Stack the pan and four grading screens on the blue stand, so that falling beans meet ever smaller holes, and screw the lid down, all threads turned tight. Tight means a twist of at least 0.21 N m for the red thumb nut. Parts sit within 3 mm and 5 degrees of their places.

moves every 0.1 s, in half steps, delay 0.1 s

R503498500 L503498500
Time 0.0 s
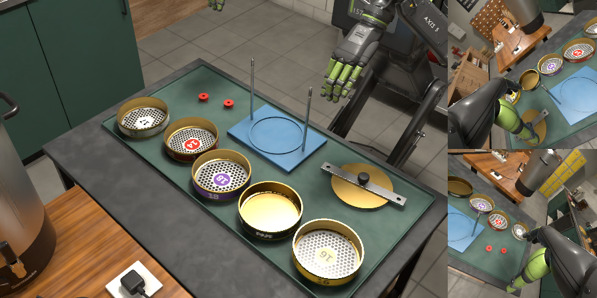C544 R504644549500600500426500433096t515488623i521606624m504606625r487607622l472604602e501644621 L563656467500600500574500567096t515512623i521394624m504394625r487393622l472396602e638649451

R503492500 L503492500
R503478500e500480497 L501478502e498482501
R501464502e500466503 L501464502e499466498
R501462502e500462503 L501462502e502462499
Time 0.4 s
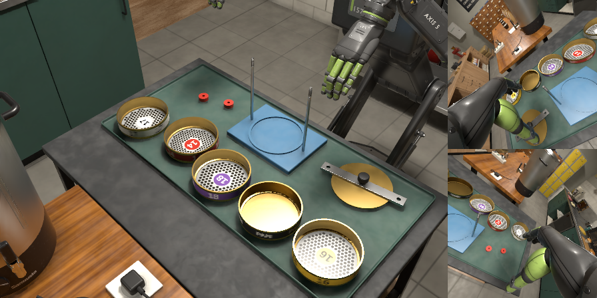C544 R504641549500600500426500433096t515488623i521606624m504606625r487607622l472604602e501642621 L563653467500600500574500567096t515512623i521394624m504394625r487393622l472396602e637647451

R504474502e500476500 L503474500e503474500
hold
hold
R501496502
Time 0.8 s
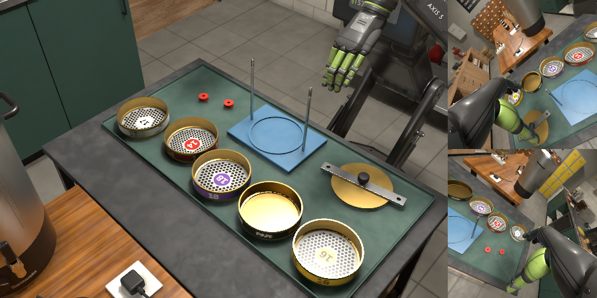C544 R504637549500600500426500433096t515488623i521606624m504606625r487607622l472604602e501636621 L563649466500600500574500567096t515512623i521394624m504394625r487393622l472396602e638642451

hold
hold
R503498500
R504500499499500498500
R509502495499498496500
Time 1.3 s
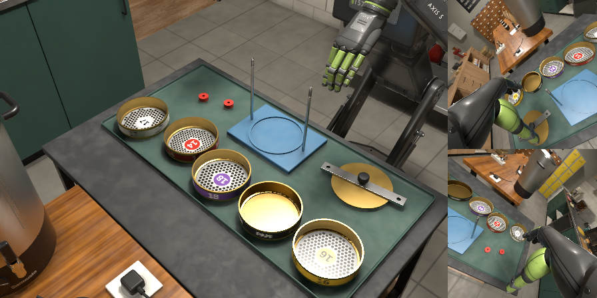C544 R504637549500600500426500433096t515488623i521606624m504606625r487607622l472604602e501637621 L563649466500600500574500567096t515512623i521394624m504394625r487393622l472396602e638642451

R515506493497498490500e501498504
R523510487496496483500e500502503
R530514486495496478500e500506503
R536518481494496474500e501502504
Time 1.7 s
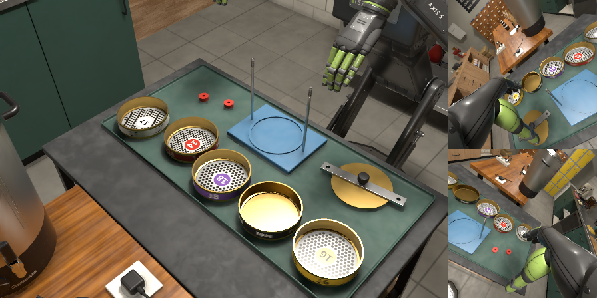C544 R508639547510599498428506431096t515488623i521606624m504606625r487607622l472604602e501637622 L563649467500600500574500567096t515512623i521394624m504394625r487393622l472396602e638641451

R543518480493496467500e501506507
R550514480493498459500e501504504
R558512479492500452500e501506504
R563506477491502445500e501506507 Le499498498
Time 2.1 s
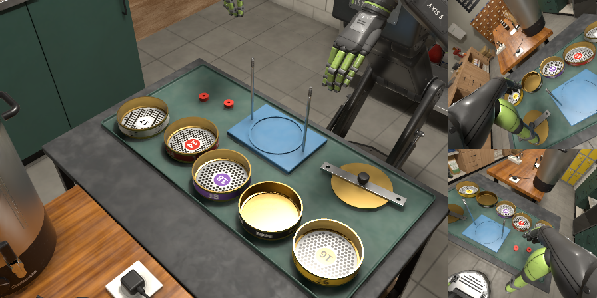C544 R518643542536593494433521429096t515488623i521606624m504606625r487607622l472604602e501638623 L563649466500600500574500567096t515512623i521394624m504394625r487393622l472396602e638642451

R569502477493504438500e502506509
R570492479496508431500e502506509
R568478478496512426500e502512509
R562466478500516420500e500512510
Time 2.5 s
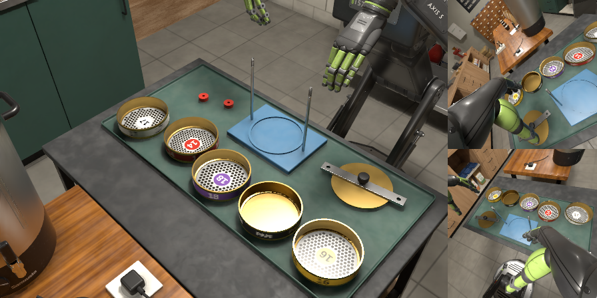C544 R534642537574566488446547430096t515488623i521606624m504606625r487607622l472604602e501639624 L563649466500600500574500567096t515512623i521394624m504394625r487393622l472396602e638641451

R552456478505520411500e502510512
R537446475508522406500e501508514
R518436472513526402500e503510516
R496430467517530398500e503508513
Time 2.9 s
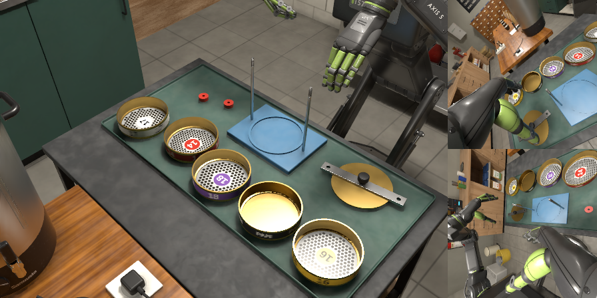C544 R544630531597508476478576439096t515488623i521606624m504606625r487607622l472604602e502641627 L563649466500600500574500567096t515512623i521394624m504394625r487393622l472396602e638641451

R473430460524532393500e502510509
R446434456527532390500e502510509
R421440454529534386500e502508509
R400450453530534385500e502508509
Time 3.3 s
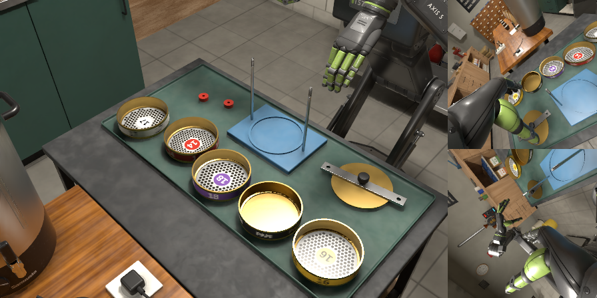C544 R535613521567445450532582453096t515488623i521606624m504606625r487607622l472604602e502643629 L563649466500600500574500567096t515512623i521394624m504394625r487393622l472396602e638641451

R384468453530534385500e501510504
R368478453528534382500e499504496
R361492459526532383500e498502491
R363508468526530383500e498502491
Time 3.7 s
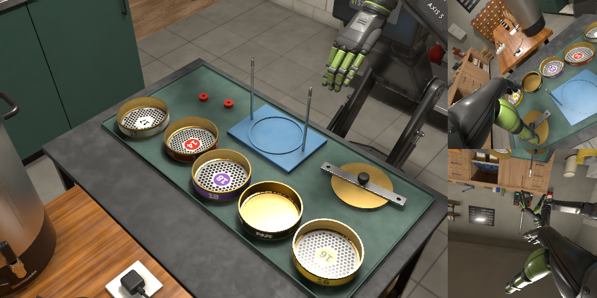C544 R506606510493431428578542453096t515488623i521606624m504606625r487607622l472604602e502644630 L563649467500600500574500567096t515512623i521394624m504394625r487393622l472396602e638641451

R372530473526528386500e497502487
R384550481524526387500e497502487
R400564488522524391500
R419574496521522395500
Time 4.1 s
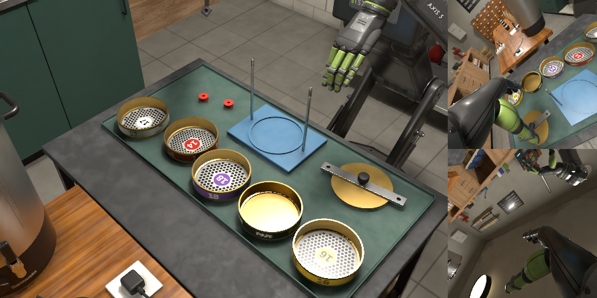C544 R476616504437478426577482439096t515488623i521606624m504606625r487607622l472604602e502644628 L563649466500600500574500567096t515512623i521394624m504394625r487393622l472396602e638641451

R440580500519520400500e497498487
R461582503518518405500e497500487
R478582505520516411500e497498487
R492574509518514418500
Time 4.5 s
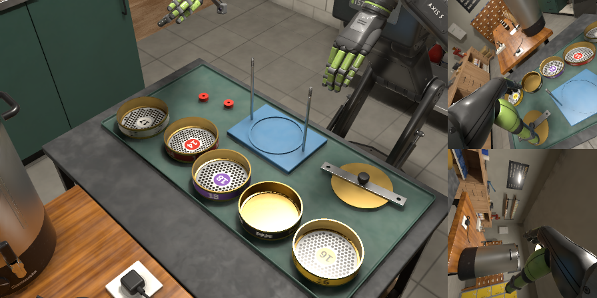C544 R464634504431533435545449427096t515488623i521606624m504606625r487607622l472604602e501643626 L563649466500600500574500567096t515512623i521394624m504394625r487393622l472396602e638641451

R504568512517514426500
R514558511515512433500
R519550510516510440500
R522542511514510447500
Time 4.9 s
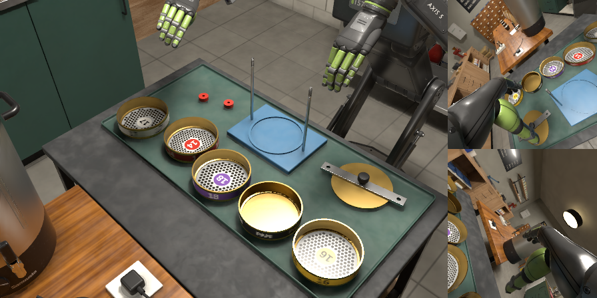C544 R465653507460577450502446416096t515488623i521606624m504606625r487607622l472604602e501643624 L563649466500600500574500567096t515512623i521394624m504394625r487393622l472396602e638641451

R524532511511508457500
R522524511511506466500e499494496
R518516509508504472500e499492496
R513510507506504479500
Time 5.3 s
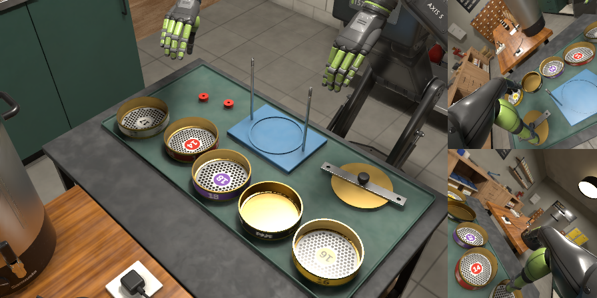C544 R470660510484589458482456412096t515488623i521606624m504606625r487607622l472604602e501643623 L563649466500600500574500567096t515512623i521394624m504394625r487393622l472396602e638641451

R511508504504502489500
R506500501502500496500
R503498500
hold
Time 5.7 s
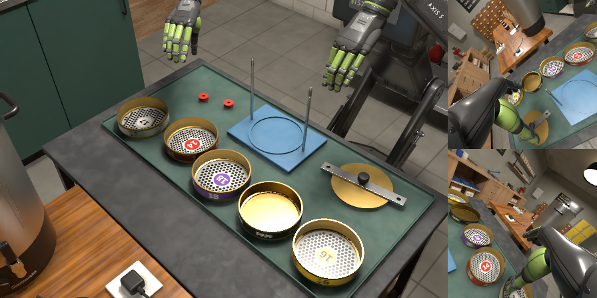C544 R472662510490591461477460411096t515488623i521606624m504606625r487607622l472604602e501642623 L563649466500600500574500567096t515512623i521394624m504394625r487393622l472396602e638641451

hold
hold
hold
R504496502
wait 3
R507518496t500509501i500491501m500490500r500491500l500493504 L495514491498504504500t500491501i500509501m500509500r500510500l500507504e516506497
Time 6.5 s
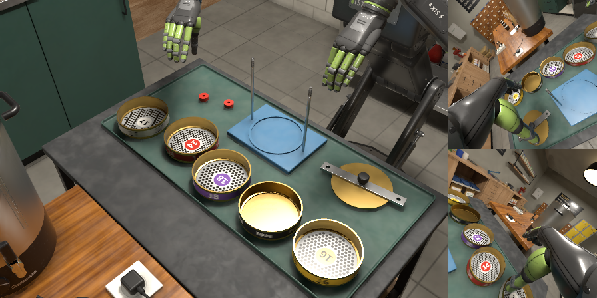C544 R472662510490591461478460411096t515488623i521606624m504606625r487607622l472604602e501642623 L563649466500600500574500567096t515512623i521394624m504394625r487393622l472396602e638641451

R514544491t500511501i500488501m500488500r500488500l500491505 L488530479496510508500t500489501i500512501m500512500r500512500l500509505e535508495
R520574484t500513501i500486501m500488500r500488500l501491504 L480548462494516512500t500487501i500514501m500512500r500512500l501509504
R521590478t500512500i500489500m500488500r500488500l501490504 L471560452491520515500t500488500i500511500m500512500r500512500l501510504
R521604478t500512500i500488500m500488500r500488500l500492503 L467572444493522516500t500488500i500511500m500512500r500512500l500508503e538562502
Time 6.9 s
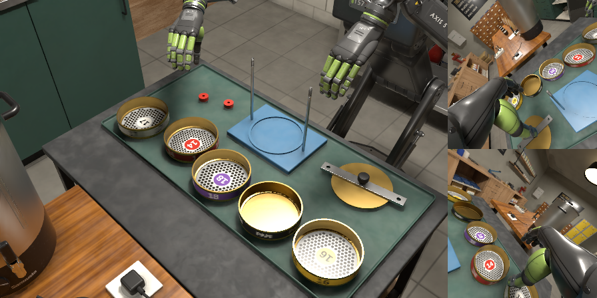C544 R474671509490591461478459411080t515499624i521594625m504595625r488596622l472596607e501645622 L560655462495600498578505562080t515501624i521406626m504405625r487405622l472404607e644644451

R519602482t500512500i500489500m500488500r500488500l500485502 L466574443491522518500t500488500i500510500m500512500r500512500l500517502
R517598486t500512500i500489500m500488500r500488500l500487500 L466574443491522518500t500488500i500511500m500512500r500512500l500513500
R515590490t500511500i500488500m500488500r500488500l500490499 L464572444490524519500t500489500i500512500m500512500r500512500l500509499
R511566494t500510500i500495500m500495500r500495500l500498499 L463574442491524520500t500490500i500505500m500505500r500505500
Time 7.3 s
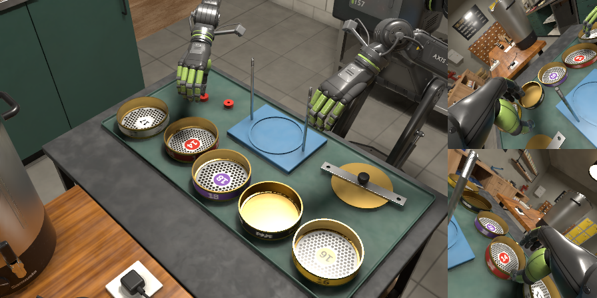C544 R477691505490592461478460411055t515511624i521581626m504582625r488583622l473582610e502654619 L553669451485599494585516550056t515489624i521418626m504418625r488418622l473419610e651656451

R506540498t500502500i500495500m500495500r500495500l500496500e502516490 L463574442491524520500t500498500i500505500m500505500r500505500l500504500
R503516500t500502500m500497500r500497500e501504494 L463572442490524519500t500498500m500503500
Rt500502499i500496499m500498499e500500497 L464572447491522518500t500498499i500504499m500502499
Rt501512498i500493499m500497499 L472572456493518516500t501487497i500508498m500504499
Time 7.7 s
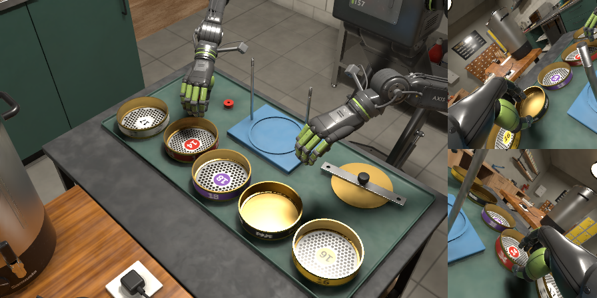C544 R479704503490591461478460411037t515520625i521572626m504572625r488573622l472574609e502659618 L543687437469595492590532530037t515480625i521428626m504427625r488427622l472426609e654664453

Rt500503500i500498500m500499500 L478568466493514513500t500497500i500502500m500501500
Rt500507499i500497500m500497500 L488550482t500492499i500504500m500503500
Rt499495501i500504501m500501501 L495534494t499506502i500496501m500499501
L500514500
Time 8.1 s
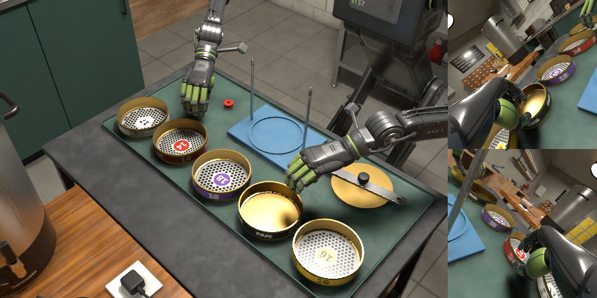C544 R479704503490591461478460411027t516527624i521567625m504570625r488572622l472574609e502659618 L537701430460591492589540519027t515473624i521432625m504430625r488428622l472427609e652670456

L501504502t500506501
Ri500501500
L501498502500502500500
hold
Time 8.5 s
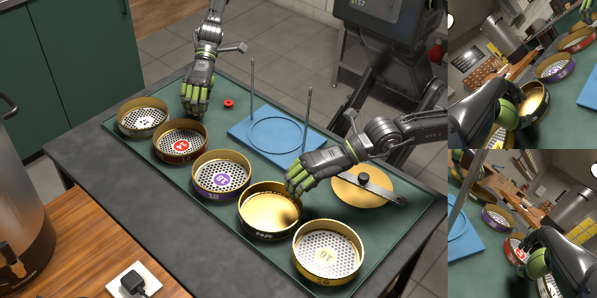C544 R479703503490591461478460411033t515523624i521571626m504571626r488572622l472574609e502659618 L537703429460591491589541519033t515477625i521429625m504429626r488428622l472427609e652671456

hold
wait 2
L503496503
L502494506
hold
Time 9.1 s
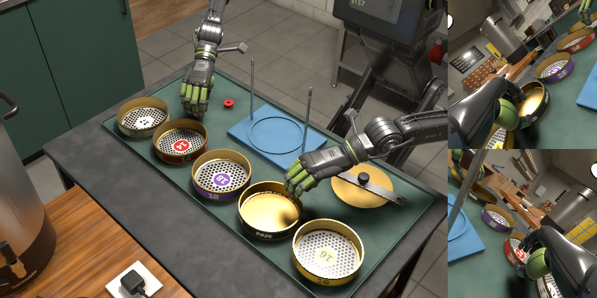C544 R479703503490591461478460411033t515523624i521571626m504571626r488572622l472574609e502659618 L537703429460591492590541518033t515478625i521429625m504429626r488428622l472427609e652671456

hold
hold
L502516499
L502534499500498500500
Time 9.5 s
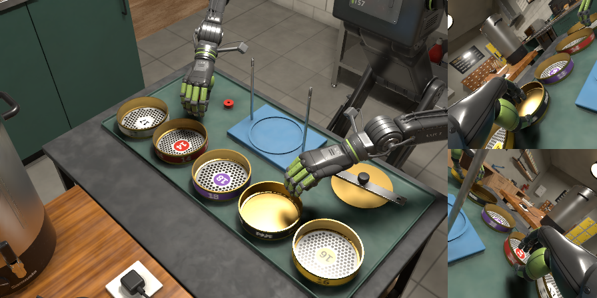C544 R479703503490591461478460411033t515523624i521571626m504571626r488572622l472574609e502659618 L537703430460591492589541518033t515478625i521429625m504429626r488428622l472427609e652671456

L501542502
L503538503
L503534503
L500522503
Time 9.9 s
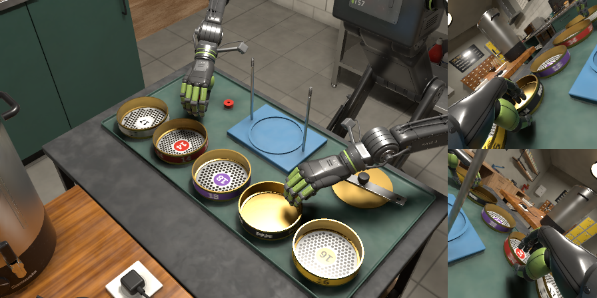C544 R479703503490591461478460411033t515523624i521571626m504571626r488572622l472574609e502659618 L537711430460591492589540519033t515478625i521429625m504429626r488428622l472427609e651674457

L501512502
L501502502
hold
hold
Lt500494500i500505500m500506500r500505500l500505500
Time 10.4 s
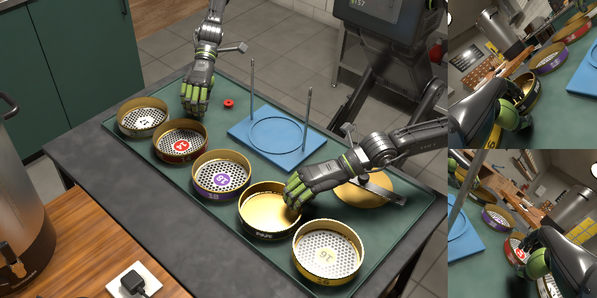C544 R479703503490591461478460411033t515523624i521571626m504571626r488572622l472574609e502659618 L537715430460591491589541519033t515478625i521429625m504429626r488428622l472427609e651675458

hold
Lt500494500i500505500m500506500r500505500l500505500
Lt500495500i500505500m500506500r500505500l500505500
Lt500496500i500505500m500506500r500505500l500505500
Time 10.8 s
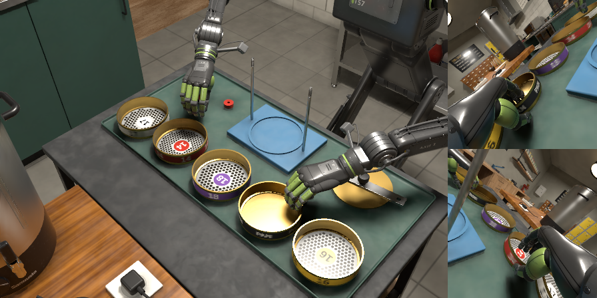C544 R479703503490591461478460411033t515523624i521571626m504571626r488572622l472574609e502659618 L537715430460591491589541519021t515472625i521435625m504435626r488434622l472432609e651675458

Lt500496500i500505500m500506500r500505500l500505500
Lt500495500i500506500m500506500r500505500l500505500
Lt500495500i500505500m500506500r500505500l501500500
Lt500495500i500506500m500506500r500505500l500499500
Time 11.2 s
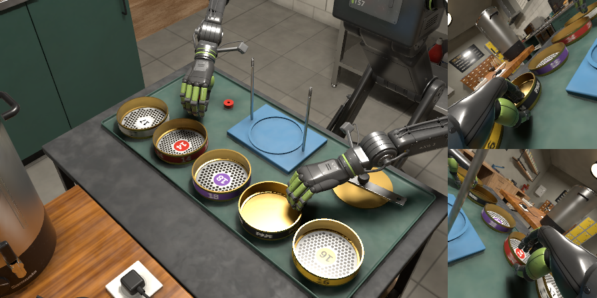C544 R479703503490591461478460411033t515523624i521571626m504571626r488572622l472574609e502659618 L537714430460591491589541519009t515466625i521441626m504443626r488440622l472437609e651675458

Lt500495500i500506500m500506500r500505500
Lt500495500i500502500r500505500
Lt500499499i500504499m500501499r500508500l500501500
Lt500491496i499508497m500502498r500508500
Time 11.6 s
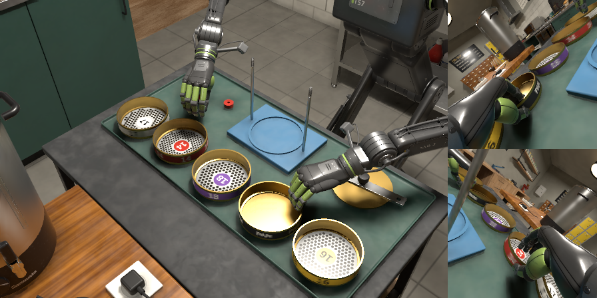C544 R479703503490591461478460411033t515523624i521571626m504571626r488572622l472574609e502659618 L537714430460591491589541519001t516463625i521443627m504449626r487446622l472436609e651675458

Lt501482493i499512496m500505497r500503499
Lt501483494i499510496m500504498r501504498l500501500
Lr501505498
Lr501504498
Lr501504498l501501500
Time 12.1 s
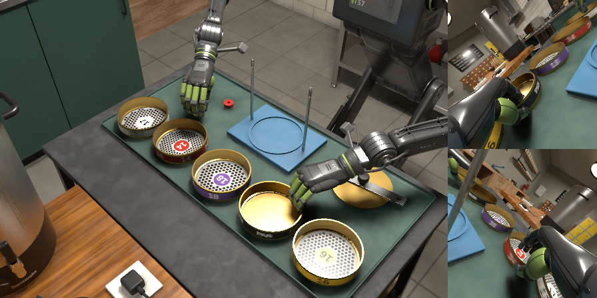C544 R479703503490591461478460411033t515523624i521571626m504571626r488572622l472574609e502659618 L537715430461591492590540519000t516461624i521446626m504450625r487448623l472437609e651675458

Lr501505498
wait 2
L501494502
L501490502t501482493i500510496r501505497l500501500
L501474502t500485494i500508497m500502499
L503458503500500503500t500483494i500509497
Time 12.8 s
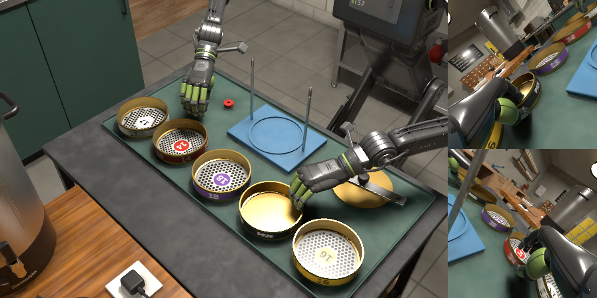C544 R479704503490591461478460411033t515523624i521571626m504571626r488572622l472574609e502659618 L537714430461592492590540519000t516461624i521446625m504450625r487449622l472438609e651675458

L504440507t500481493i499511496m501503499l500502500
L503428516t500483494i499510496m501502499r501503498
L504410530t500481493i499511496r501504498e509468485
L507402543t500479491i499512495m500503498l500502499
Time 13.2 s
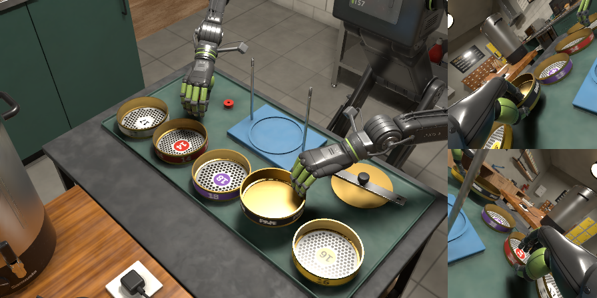C544 R479703503490591461478460411033t515523624i521571626m504571626r488572622l472574609e502659618 L537701432460591492589541519000t516461624i521445626m504450625r488450622l472439610e652672456

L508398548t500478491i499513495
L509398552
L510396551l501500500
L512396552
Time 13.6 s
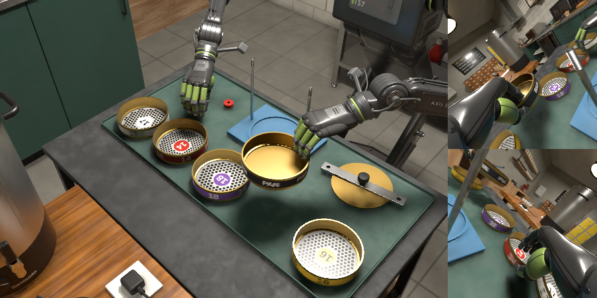C544 R479703503490591461478460411033t515523624i521571626m504571626r488572622l472574609e502659618 L539683441460591491589541519000t516461624i521445626m504450625r488450622l472440609e654665454

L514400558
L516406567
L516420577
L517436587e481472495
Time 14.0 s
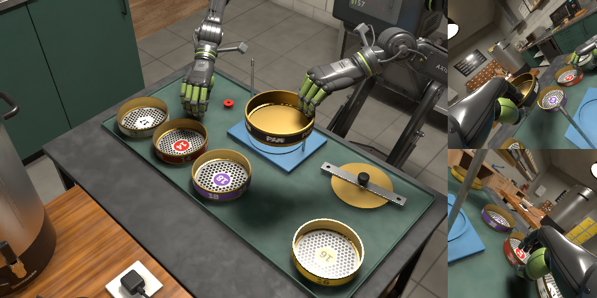C544 R479703503490591461478460411033t515523624i521571626m504571626r488572622l472574609e502659618 L542660455460591492589541519000t516461624i521445626m504450625r488450622l473440609e652658452

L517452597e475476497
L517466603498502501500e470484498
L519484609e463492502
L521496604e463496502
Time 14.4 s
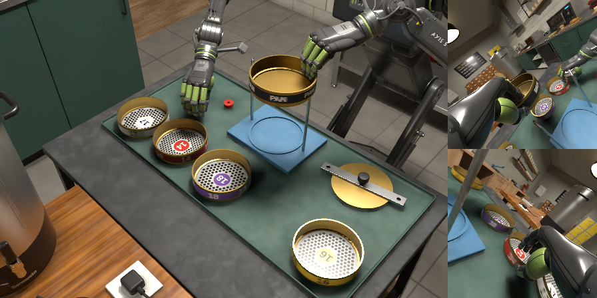C544 R479704503490591461478460411033t515523624i521571626m504571626r488572622l472574609e502659618 L545651476460591491589541518000t516460624i521445626m504450625r488450622l473440609e647653451

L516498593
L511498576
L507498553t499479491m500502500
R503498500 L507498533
